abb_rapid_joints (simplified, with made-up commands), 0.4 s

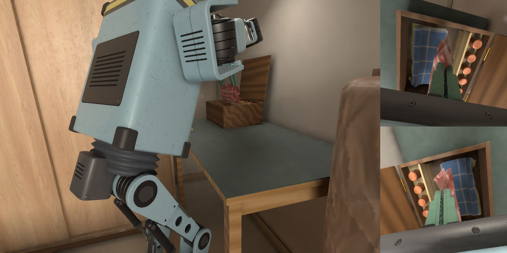R joints 127 -7 -103 48 -81 93 -2, 603 10 1014, 8 -18 -98, -81 56 -17, 3. L joints 113 12 -70 45 75 -92 -94, 694 146 1011, 15 -10 -98, 81 -56 18, 2. Torso joints 425. Base. Camera -419 -574 1073, 71 66 -24, 67 -74 -6
T_ROB_R: MoveAbsJ [126.8,-7.2,-103.1,47.7,-81.5,93.1,-2.1], v10, fine, tool0;
T_ROB_R: g_MoveTo 2.6;
T_ROB_L: MoveAbsJ [112.7,12.3,-70.1,45.1,75.0,-92.2,-94.0], v10, fine, tool0;
T_ROB_L: g_MoveTo 1.9;
Set_torso [425.4];
Set_base [0.0,0.0,0.0];

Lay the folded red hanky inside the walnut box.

T_ROB_R: MoveAbsJ [122.9,-5.6,-100.3,51.1,-77.4,92.4,0.4], v150, fine, tool0;
T_ROB_R: g_MoveTo 5.5;
T_ROB_L: MoveAbsJ [111.4,14.4,-74.5,48.3,77.7,-97.4,-92.3], v150, fine, tool0;
T_ROB_L: g_MoveTo 0.0;
Set_torso [424.6];
Set_base [0.0,-0.1,0.0];
